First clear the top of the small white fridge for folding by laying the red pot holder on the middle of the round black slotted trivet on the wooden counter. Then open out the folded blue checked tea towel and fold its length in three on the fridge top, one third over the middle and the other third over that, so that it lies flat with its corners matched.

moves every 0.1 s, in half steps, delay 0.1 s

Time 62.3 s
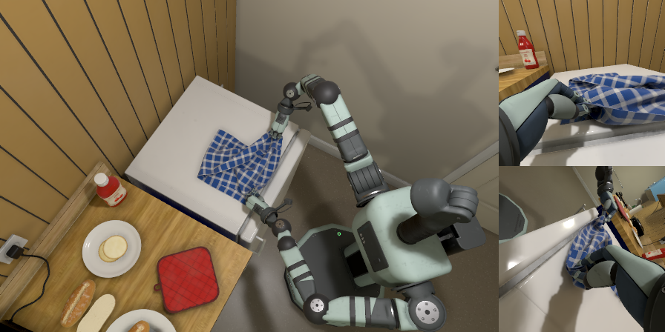C567 R553848435500600500458500409000t514538603i518549606m504547605r489542602e578752419 L526847370499566575594526478000t511461604i518455606m503464603r489462602e571804262

hold
hold
R503498496500500500500 L504498498
hold
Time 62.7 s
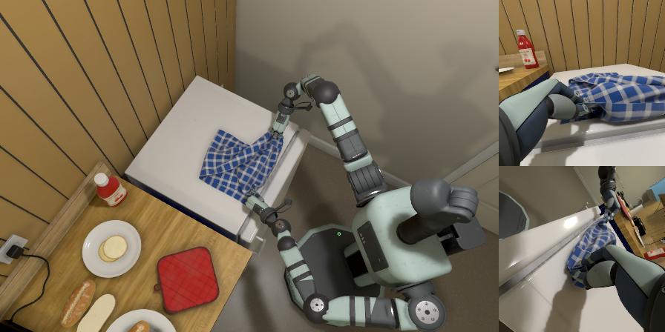C567 R554850436500600501458500409000t514538603i518549606m504547605r489542602e579755421 L525847370499566575594527478000t511461604i518455606m503464603r489462602e571805263

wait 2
Rt500511495i499490496m500496498r500501500
R502498499t499503498i499494498m500499499r500503500
Rt499495501i499498499m500501500r500506500
Rt498492502i499500500m500502501r500506500
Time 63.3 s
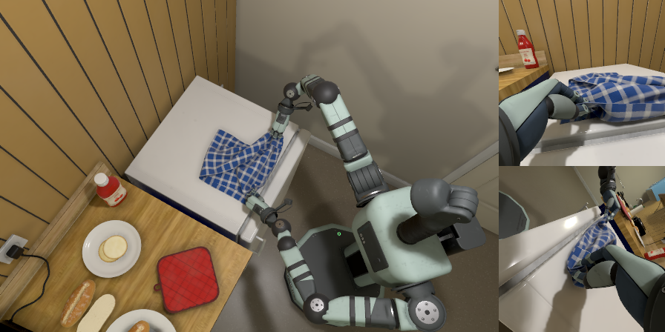C567 R554850436500600500458500409000t514538603i518549606m503547605r489543602e579755421 L526847370499566575594527478000t511461604i518455606m503464603r489462602e571805263

R504500498t498491502i500501500m500504501r500506500
Rt499491501i500503500m500505501r500505500
Rt500495500m500503500
Rt500498500
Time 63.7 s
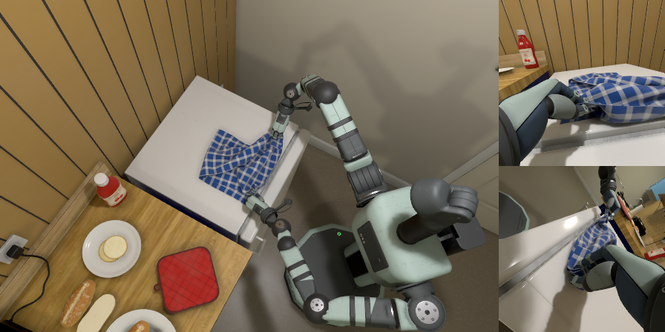C567 R554851436500600500458500409010t512528605i518550605m503551606r489550602e579755421 L526847370499566575594527478000t511461604i518455606m503464603r489462602e571805263

R502498499
Rt500501500
Rt500498500i500503500m500503500r500503500
R504500498
Rm500502500
hold
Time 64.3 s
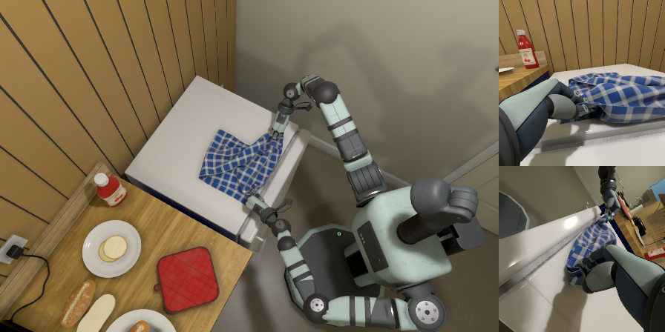C567 R554851436500600500458500409015t512526605i518553605m503553605r489553602e579755421 L526847370499566575594527478000t511461604i518455606m503464603r489462602e571805263

Rt500498500i500502500m500502500r500502500
Rt500497500i500503500m500503500r500503500
R502500499i500502500
hold
hold
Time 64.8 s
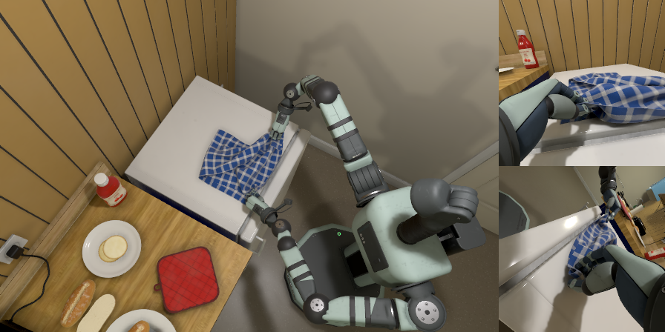C567 R554851437500600500458500409021t512522605i518556605m503556605r489557602e579755421 L526847370499566575594527478000t511461604i518455606m503464603r489462602e571805263

hold
R503494496499498503500t500498500i500502500m500502500r500502500
R505488493502496508500t500497500i500504500m500503500r500503500
R507486492504496512500t501498500i500502500m500502500r500502500
R505486493504496512500t501496500i500504500m500504500r500504500
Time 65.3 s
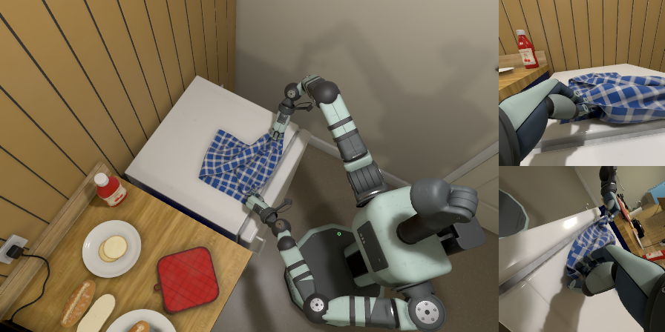C567 R554850436496600501459500409026t512520605i518559605m503559605r489559602e579754421 L526847370499566575594527478000t511461604i518455606m503464603r489462602e571805263

R504486491504496512500t500498500i500501500m500501500r500501500
R504484491504496512500t500495500i500504500m500504500r500504500
R505484493503494510500t500499500i500501500m500501500r500501500
R505486493502494512500t500496500i500504500m500504500r500504500
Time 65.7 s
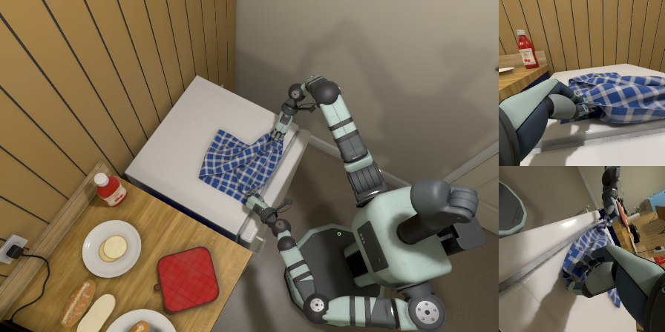C567 R554847435488599504462499407032t513517605i518562605m503562605r489562602e579751419 L526847370499566575594527478000t511461604i518455606m503464603r489462602e571805263

R507486492502496512500t500499500i500501500m500501500r500501500
R507484492504496512500t500496500i500504500m500504500r500504500
R505484493504494512500t500499500i500501500m500501500r500501500
R505486493504494512500t500495500i500504500m500504500r500504500
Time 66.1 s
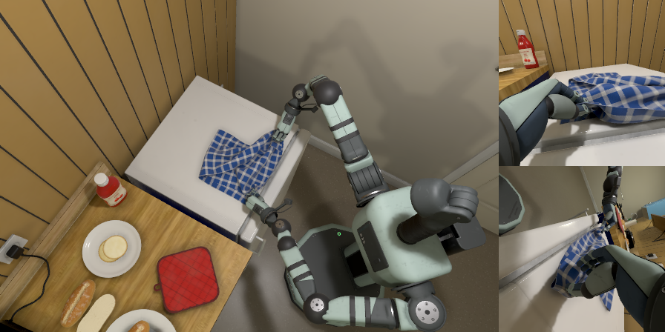C567 R555844433479598505466498406038t512514605i518565605m503565605r489565602e579749418 L526847370499566575594527478000t511461604i518456606m503464603r489462602e571805263

R503488494502496508500t500493500i500507500m500507500r501506500
Rt500490500i500510500m500510500r501510500
R503498496t500491500i500509500m500509500r500509500
hold
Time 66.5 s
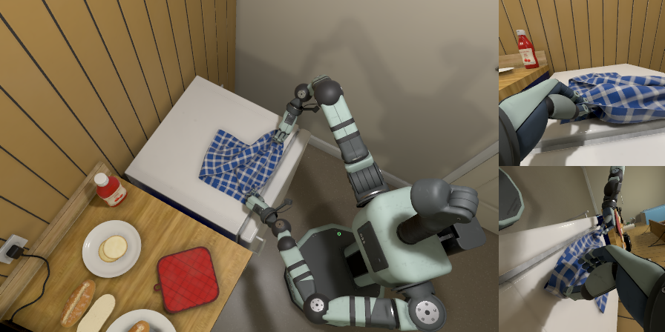C567 R555842433475597506468497405053t512507605i518573606m503573606r490573602e579748417 L526847370499566575594527478000t511461604i518456606m503464603r489462602e571805263

hold
hold
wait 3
R499514494501486502500
R496532488499476503500
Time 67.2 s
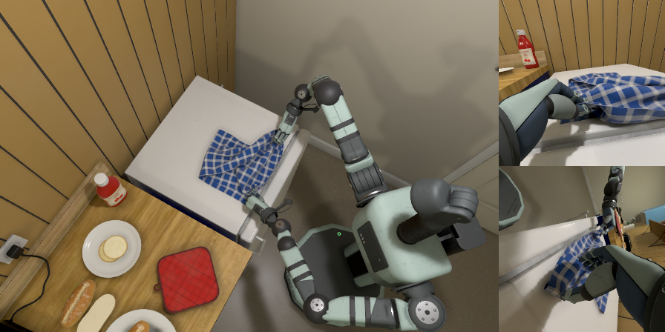C567 R555843432475597506468497405061t512502605i518576606m503576605r489577602e579748417 L526847370499566575594527478000t511461604i518456606m503464603r489462602e571805263

R495538491498482501500
R498534496
R504526498502498499500t500499500r500499500
R504516498t501505500i500497500m500498500r500496500
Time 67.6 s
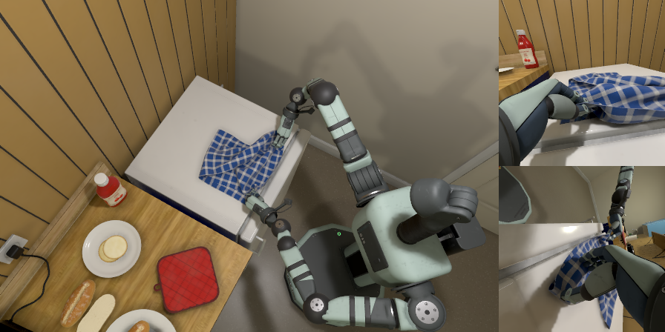C567 R553850431474596502480496402061t512502605i518576606m503576605r489577602e578754420 L525848370499566575594526478000t511461604i518456606m503464603r489462602e571805263

Rt501510500i500494500m500496499r500495500
Rt501514500i500492500m500495499
Rt501510500m500495500r500495500
R504500498t500505499i500495500m500495500r500494500
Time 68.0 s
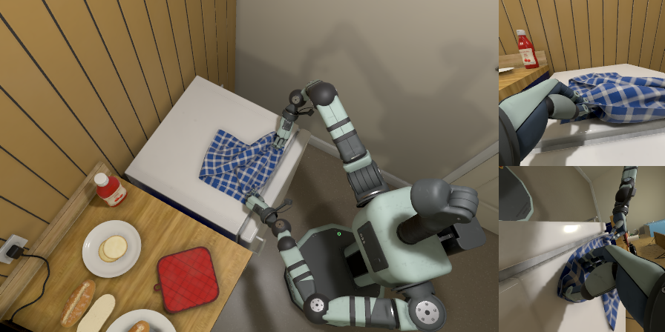C567 R554852431474597503480497402050t513510605i518571606m503573605r489572602e577755420 L526847370499566575594527478000t511461604i518456606m503464603r489462602e571805263

Rt500502499i500495499m500494500r500492500
Rm500495500r500492500
Rm500496500r500494500
Ri500498500m500497500r500495500
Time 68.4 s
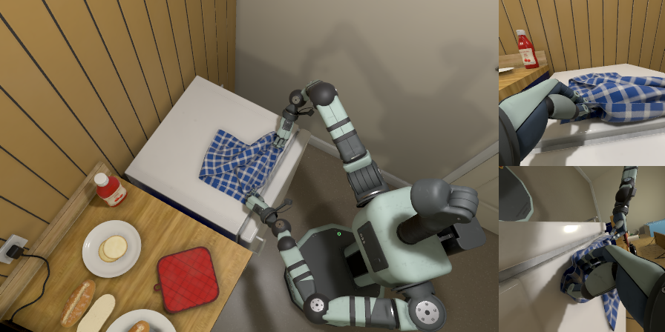C567 R554852431474597502480497402039t512515604i518566605m503567605r489564602e577755420 L526847370499566575594527478000t511461604i518456606m503464603r489462602e571805263

Rt500499500
hold
Ri500498500m500499500r500498500
R503498501t500499500i500499500m500500501r500501500 Lt504482492i498517493
Rm500501500r500503500 L501498497
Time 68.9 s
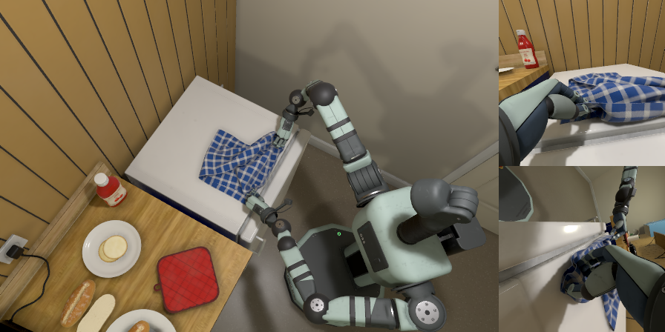C567 R554852431474597502480497402038t512514604i518565605m503564605r489559602e577755420 L526847370499566575594527478000t511461604i518456606m503464603r489462602e571805263

R502498504t500496500i500504500m500504500r500509500 L500498496
R503498505t500499501i500502501m500503500r500507500 Lt503481492
Rt500498500i500502500 L502498495
R504500503t500501500r500499500 L502498495
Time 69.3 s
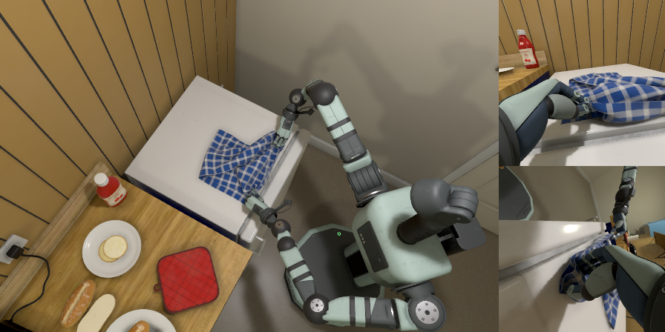C567 R554852432474597502480497402043t512512604i518568605m503567605r489566602e578755420 L525847369499566575594526478000t512461604i521457606m503464603r489462602e571805262

R504500503t500502500i500496500m500497500 L499498494
R505498504t501508499m500498499r500495500
R505498504t501515498i500492499m500496499 L500498496
R503500505t502520496i500490499m500495499r500496500 L502498495
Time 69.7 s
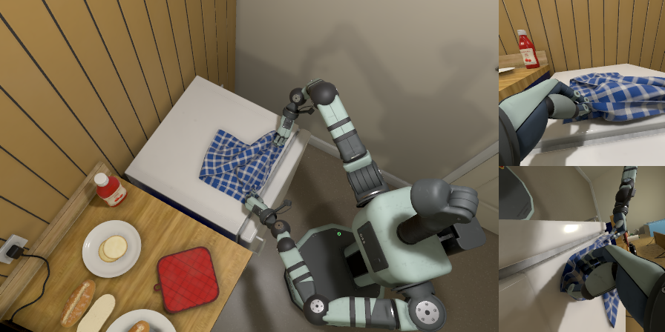C567 R554852433474597502480497402037t513516604i518565605m503565605r489564603e578756421 L525847369499566575594527478000t512461605i521456606m503464603r489462602e571804262

Rt501516496i500490498m500494499r500497500 L502498495
R504498503t501512497i500492499m500494499r500495500
R504498503t500507498i500493498m500494499r500495500
R504498503t500505499i500494499m500495500r500495500
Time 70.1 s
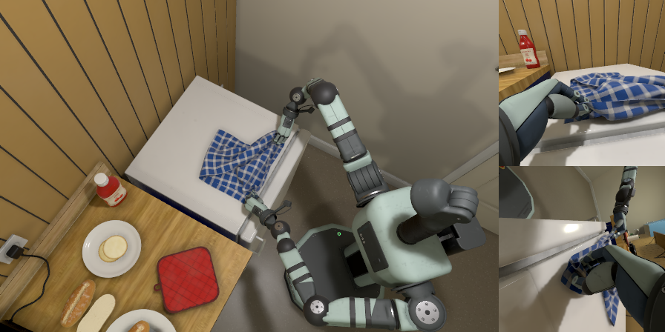C567 R554852434474597502480497402010t514534600i517555604m503559604r489559603e579756422 L525847368499566575594527478000t512461605i521456606m503464603r489462602e571804261

R505498504t500504499m500495500r500496500
R503498505t500504499i500495499r500496500
R502498504t500504499i500495499m500496500r500496500
R504498503t500504499i500494499
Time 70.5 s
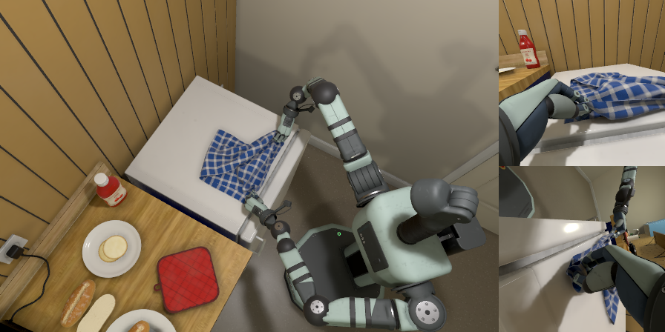C567 R554852435474597502480497402003t514537600i518552603m503554604r489554603e579757422 L525847368499566575594527478000t512461605i521456606m503464603r489462602e571804261

R505498504t501505499m500497500r500497499
Ri500494499
R504500503t501506498i500493498m500497499r500497500
Rm500496499
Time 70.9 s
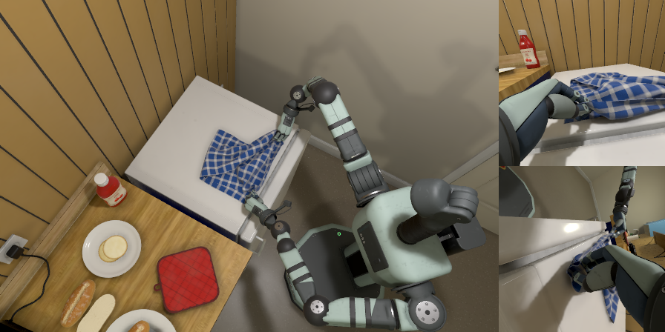C567 R555852436474597502480497402001t514538601i518552604m503552604r489551602e580757423 L525847368499566575594527478000t512461605i521456606m503464603r489462602e571804261

Ri499492498r500498500
Rt501506498
Rr500499500
R502500499t501507498m501497499r500498500
Rt501508497i500491497m501496499
R502496499 L502494499
R502486499i500490497e506488503 L502484499e503494501
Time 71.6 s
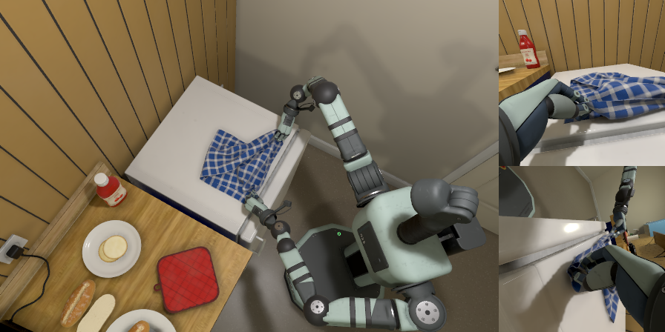C567 R555852436474597502480497402000t514538601i517552605m504551605r489548602e580757423 L525847368499566575594527478000t512461605i521456606m503464603r489462602e571804261

R502470499m500496498r500499500e505474504 L502468499e503480501
R503454496e502462504 L504456498e501462502
R504444498e502456499 L504446498e499452503
R503452496e501462502 L504452498e499458503
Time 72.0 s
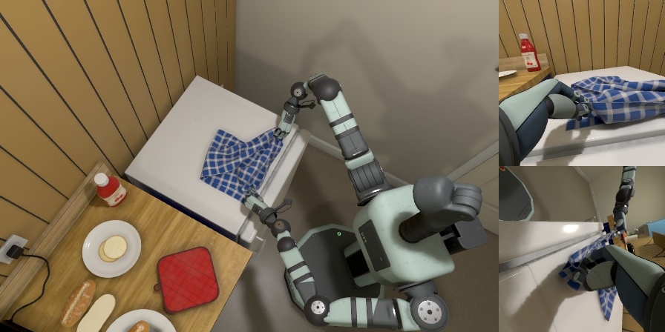C567 R555846436474597502480497402000t514538601i518551605m504550605r489547602e580752423 L525842368499566575594527478000t512461605i521456606m503464603r489462602e571800261

R502460499e502466504 L504460498e500462504
R502462499t501509497e503466505 L502462499e500462504
R502460499e502466504 L502460499e500462504
R504462498e502468504 L504462498e500464504
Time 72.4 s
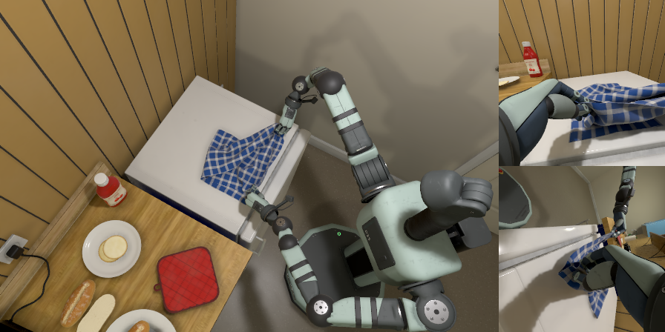C567 R555837436474597502480497402000t514538601i518551605m504550604r489547602e580743422 L524832368499566575594527478000t512461605i521456606m503464603r489462602e571791261

R504462498m500496498r500499500e502468504 L504462498e500464504
R503460496i499489497e502468504 L504460498e500464504
R504462498m500495499e500468504 L504462498e500464504
R504460498r500499500e500468504 L504462498e500462504
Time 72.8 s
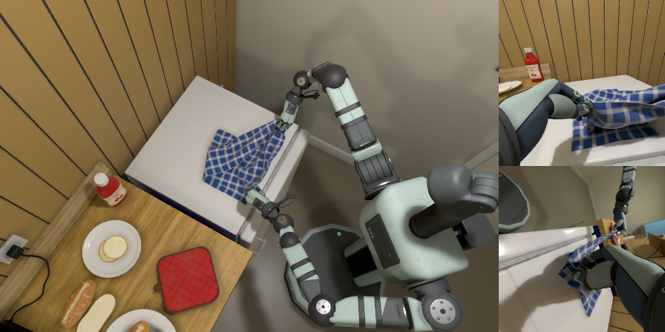C567 R555829436474597502480497402000t514539602i518552605m504550604r489547602e580734422 L525824368499566575594527478000t512461605i521456606m503464603r489462602e571783261

R502464499t501510496i500489496r500498500e500470504 L502464499e501464506
R502472499i500488496m500495498e502474508 L502472499e504472507
Le503486505
Rt500511495
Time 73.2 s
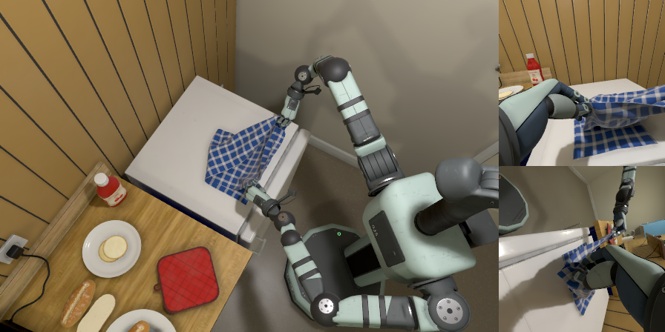C567 R555822436474597502480497402000t514538602i518551606m503549605r489545603e580727423 L524817368499566575594527478000t512461605i521456606m503464603r489462602e571775261

hold
hold
hold
hold
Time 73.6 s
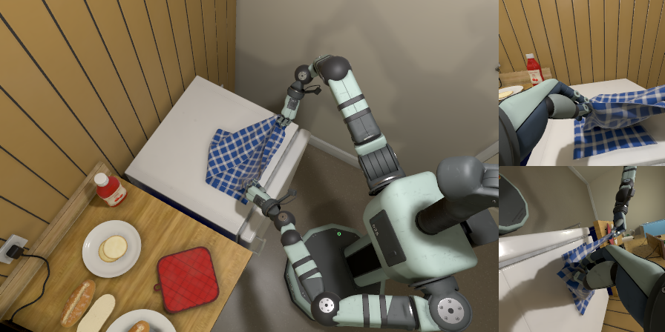C567 R555822436474597502480497402000t514538602i518551606m503549605r489545603e580727423 L524817368499566575594526478000t512461605i521456606m503464603r489462602e572775261

hold
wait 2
R504494498t500509496i499489496
R504490500500502500500t500506498i500491497m500496499
R510486506502510495500t500504499i500492498m500497499
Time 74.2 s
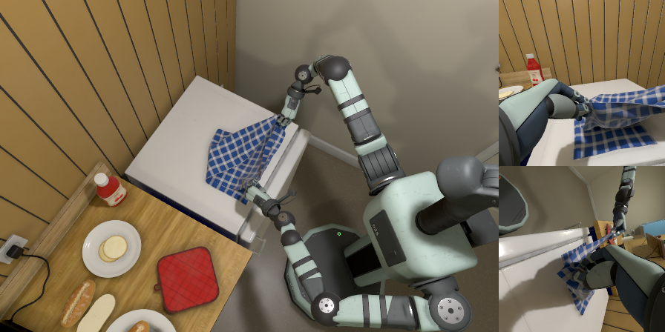C567 R555821436474597502480497402000t514538602i517551606m503549605r489545603e580727423 L524817368499566575594526478000t512461605i521456606m503464603r489462602e572775261

R514482513503518489500t500503499i500493498
R517478518505520488500t499503499r500499499
R519478519505522488500 L504498498
R519476519505522488500t500503499i500494498r500499500
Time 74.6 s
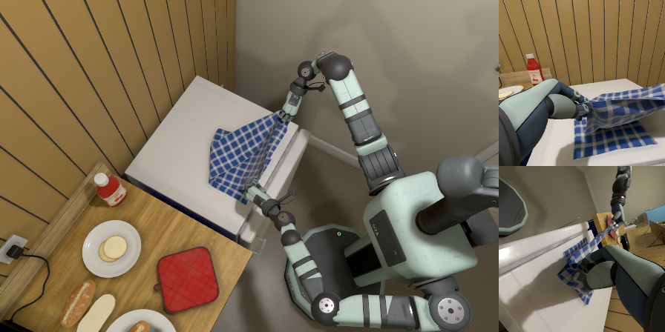C567 R557818440482598508468502405001t513536603i518550606m503549606r489545602e580723421 L525817368499566575594527478000t512461605i521456606m503464603r489462602e572775261

R517478518505522488500t500502499i500495498
R510486510502514492500m501498499
hold
hold
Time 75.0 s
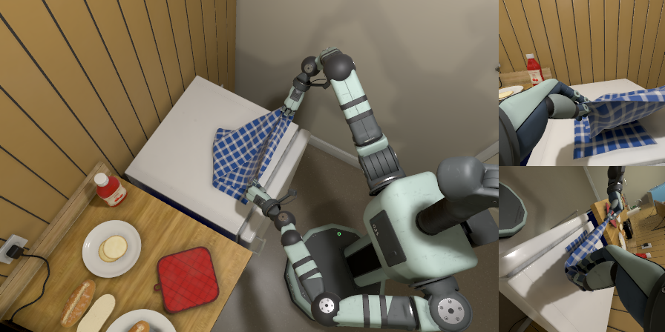C567 R560815443490599512457506410001t513535603i518549605m503549605r489544603e580719419 L525817368499566575594527478000t512461605i521456606m503464603r489462602e572775261

hold
R504498498
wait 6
Ri500497499
hold
R505484497502506499500t501506498i499495498m500497498 L505482497501500502500
R510454493502520495500t502512496i499492498m500495498 L511452494503500505500
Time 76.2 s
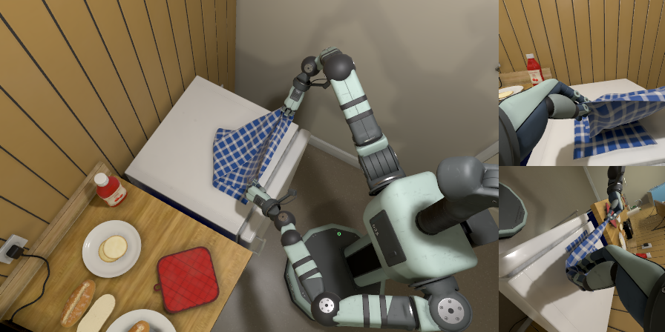C567 R560815443490599512457506410001t513535603i518549605m504549605r489544603e580719419 L525817368499566575594527478000t512461605i521456606m503464603r489462602e572775261

R514430488503532489500t502515494i499490496 L516428491504502507500
R516420484503536489500m500495498 L517420489505502509500
R517420486503536489500 L517420489503500510500e493466483
R517424489502536487500 L516422491502500508500e495468487
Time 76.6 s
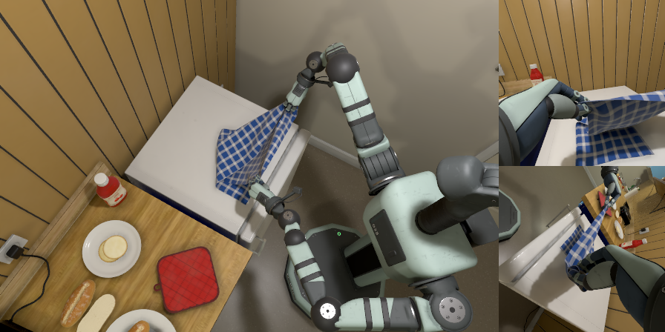C567 R562802441499599515440512421000t513536603i518549605m504549605r489544603e580708411 L527804367497564577592531478000t512461605i521456606m503464603r489462602e570768257

R515424490502536487500 L515420494502502508500e496464484
R515424490503536489500 L514422492502502508500
R517426489503536489500 L515422490503500510500
R517424486502534487500 L516422491505500509500
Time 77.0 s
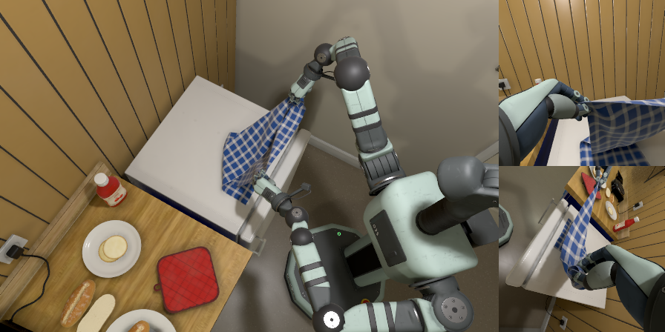C567 R566786439512598516422520440000t513536603i518549605m503549605r489544603e581697398 L529788366493563578590537478000t512461605i521457606m503464603r489462602e569760253

R517422489503534489500 L516420491503502510500
R517424489506536494500 L518422490503504510500e499466489
R518426488509536500500 L518424490503504510500e504466486
R519426490510536501500 L517424489501502511500e502464492
